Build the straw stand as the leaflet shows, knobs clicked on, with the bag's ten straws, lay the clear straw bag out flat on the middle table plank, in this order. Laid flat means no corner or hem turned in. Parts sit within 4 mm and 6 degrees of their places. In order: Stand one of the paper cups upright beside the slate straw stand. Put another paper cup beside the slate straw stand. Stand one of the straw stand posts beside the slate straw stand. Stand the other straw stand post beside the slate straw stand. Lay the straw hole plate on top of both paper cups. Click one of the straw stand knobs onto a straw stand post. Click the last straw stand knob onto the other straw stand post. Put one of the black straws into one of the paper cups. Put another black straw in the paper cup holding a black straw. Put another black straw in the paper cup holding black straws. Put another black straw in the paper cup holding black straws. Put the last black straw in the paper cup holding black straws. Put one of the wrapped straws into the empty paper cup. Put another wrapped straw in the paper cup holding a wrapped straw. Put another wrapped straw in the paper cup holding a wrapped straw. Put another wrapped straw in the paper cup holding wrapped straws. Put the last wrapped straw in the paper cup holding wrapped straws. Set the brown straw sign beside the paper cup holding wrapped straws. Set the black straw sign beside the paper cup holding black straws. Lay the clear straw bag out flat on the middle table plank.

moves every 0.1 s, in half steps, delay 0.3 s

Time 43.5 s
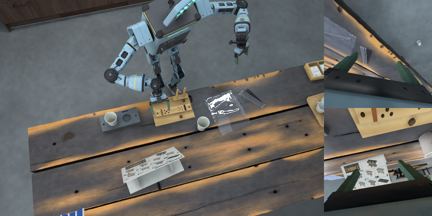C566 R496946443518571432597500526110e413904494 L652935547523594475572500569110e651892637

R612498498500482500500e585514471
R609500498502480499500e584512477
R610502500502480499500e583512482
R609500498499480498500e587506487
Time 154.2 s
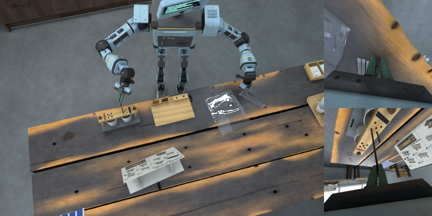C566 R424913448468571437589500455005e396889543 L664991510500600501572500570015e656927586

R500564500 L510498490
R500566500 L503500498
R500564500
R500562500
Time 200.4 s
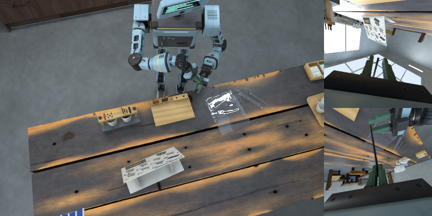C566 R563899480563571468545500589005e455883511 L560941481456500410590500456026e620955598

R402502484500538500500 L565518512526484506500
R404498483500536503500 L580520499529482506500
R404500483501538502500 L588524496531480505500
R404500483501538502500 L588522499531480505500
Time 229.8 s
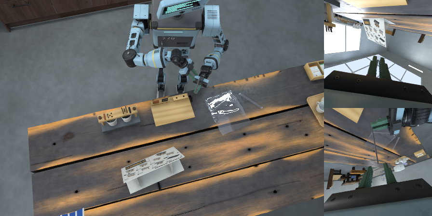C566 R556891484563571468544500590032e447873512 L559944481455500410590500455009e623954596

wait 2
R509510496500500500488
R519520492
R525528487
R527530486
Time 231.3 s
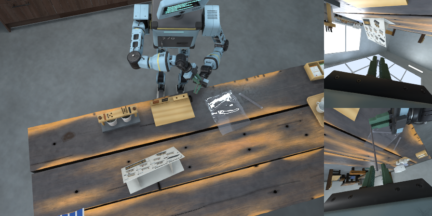C566 R563899480563571469544500590020e454877510 L559944481455500410590500455009e623954596

hold
hold
L500500500500500500517
hold
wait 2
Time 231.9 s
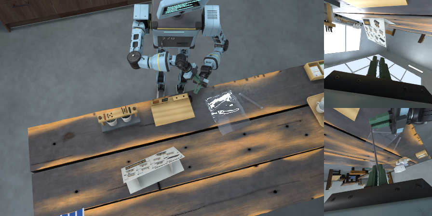C566 R563899480563571468544500590005e454877510 L559944481455500410590500455009e623954596

R489500498500504500500 L503500508
R471498494500510500500 L511500522
R441496486500518500500 L518500532503498500500
R410496481500528500500e428492512 L523502533511492502500
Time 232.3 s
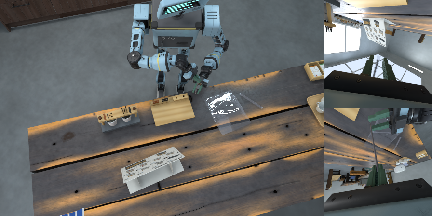C566 R563899480563571469544500590005e454877510 L559944481455500410590500455026e623954596

R390496478500534500500e417490518 L535508524520488503500
R385496477500536500500e419492524 L553514512523484505500
R385496477501538502500e424494528 L567518501527482507500
R388496477501538502500e428494530 L572520498530480508500
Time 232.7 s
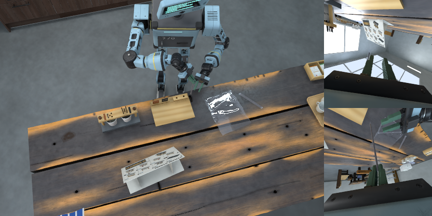C566 R551899478559571460556500583005e444877512 L563944487458503410591503458026e625952603

R386498478501536502500e427498532 L572522498532480507500
R386496478500536500500e434498535 L572522498531480505500
R383494478500538500500e436496538 L573520499531480505500
R386496478501536502500e444494538 L573520499531480505500
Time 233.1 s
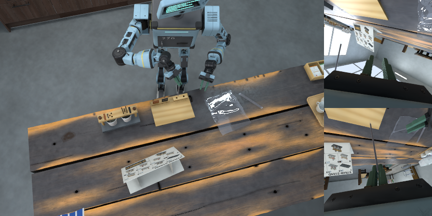C566 R526898472546571446576500564005e427875518 L576948488469520407595515471026e629949607

R383496478501536502500e446496538 L573522499532480507500
R384496479498538501500e450498541 L572520500532480507500
R384496479498538501500e453500541 L573520502531480505500
R386494481501536502500e458498540 L573518502531480505500
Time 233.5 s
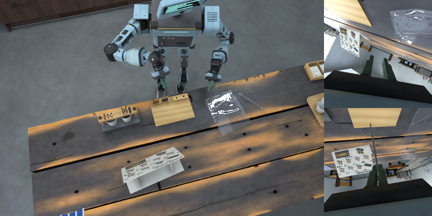C566 R504897468532571437590499545005e413875526 L590952488479538410597522487026e635945606

R383498481501536502500e461502538 L571522503532480507500
R383494481500538500500e464498538 L573518502532478507500
R383498481500538500500e470498537 L571520503531480505500
R384494482498538501500 L573518502531480505500
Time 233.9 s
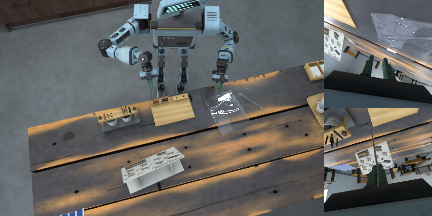C566 R476896463511571430599500516005e402875535 L607957488491560420596528510026e642940602

R384496482501538502500 L571520503532480507500
R385498484501536502500 L571520506532480507500
R386496481500536500500 L570518504531480505500
R387498480500536500500e489496515 L571518506531480505500
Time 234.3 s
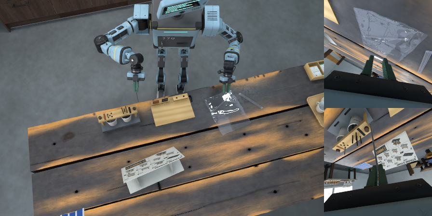C566 R451894459491570430599500488005e395875543 L623961489498576435591528530026e648936596

R399502476498530501500e494492509 L571516506532480507500
R417504471498518501500e494500509 L571516506532480507500
R432506467 L568516505531480505500
R437514464500502500500 L567518508531480505500
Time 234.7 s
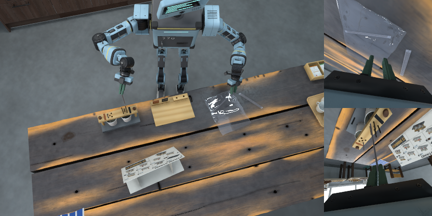C566 R426894455473571435592500462005e392875547 L638966490503589454584523549026e652931589

R443512462 L566514507529482506500
R449512463 L565514505529482506500
R461510469 L558514505526482506500
R476506480 L545510505520486503500
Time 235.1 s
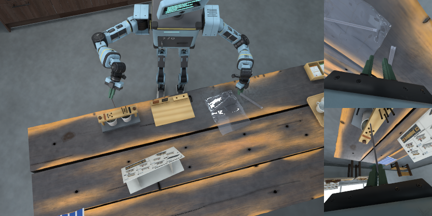C566 R410896448468571437589500454005e391875548 L653969492503597477574513566026e655927581

R487504489 L530506503514492502500
R492502496 L517502503508496501500
L508502501
L503502500502498499500
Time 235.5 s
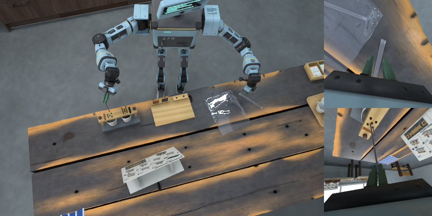C566 R401898441468571437589500454005e392877547 L665972493500600496566503576026e655923571

hold
hold
hold
hold
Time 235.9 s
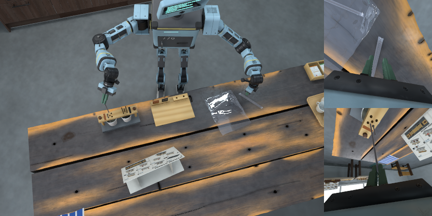C566 R400898441467571437589500454005e392877546 L667973493500600500564500577026e655923569

R493504500 L492508506500500500493
R486510500 L479520515
R484512502 L461538528
R489510498 L447550536
R493506497 L450552536
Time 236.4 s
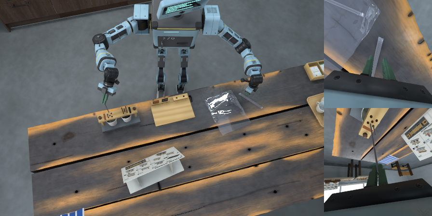C566 R400898441467571437589500454005e392877547 L667973493500600500564500577019e655923569

L461546528
L476540517
L486536508500502500500
L495524503
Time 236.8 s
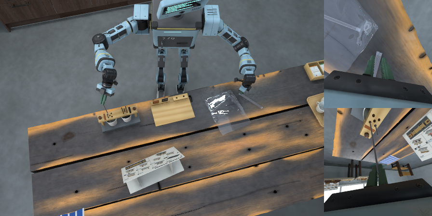C566 R397901441468571437589500454005e392878547 L657982500500600500563500577019e653928577

L498516501
L500508500
L500504500
hold
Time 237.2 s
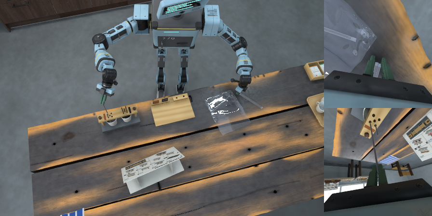C566 R397901441467571437589500454005e392878547 L653990502500600500564500577019e651931580

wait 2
R499504498 L507500495
R498506497 L512500489
R498508497 L516500484
R499508496 L518500484
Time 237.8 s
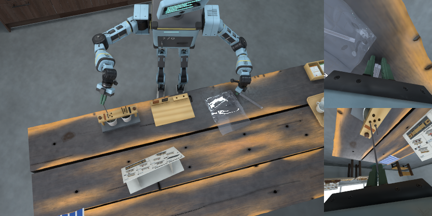C566 R397901441467571437589500454005e392878547 L653991503500600500564500577019e651932580

R498508497 L517500486
R498506497 L512500489500500500489
R500506500 L507500493
R501508502
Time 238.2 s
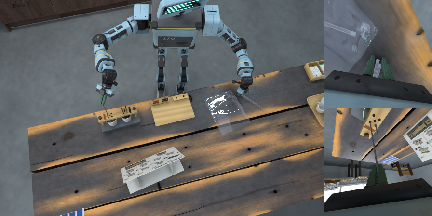C566 R397902440467571437589500454005e392878547 L657991500500600500564500577019e651931577

R501506502 L500500500
R501502502 L500500500500500500497
hold
L500500500
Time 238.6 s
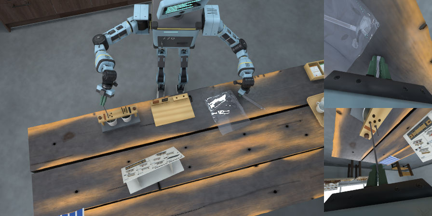C566 R397904440467571437589500454005e392879547 L658991498500600500564500577009e651931575

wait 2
R500514500 L500486500
R500530500 L500472500
R500544500 L500464500
R500550500e498510504 L500466500
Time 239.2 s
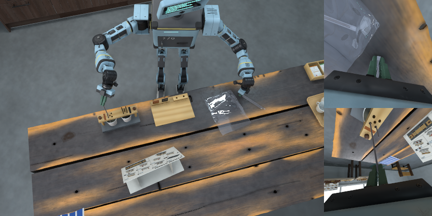C566 R397904440467571437589500454005e392879547 L658991498500600500564500577009e651931575

R501556502 L500476500
R501560502 L500486500
R500564500 L500494500
R498562501
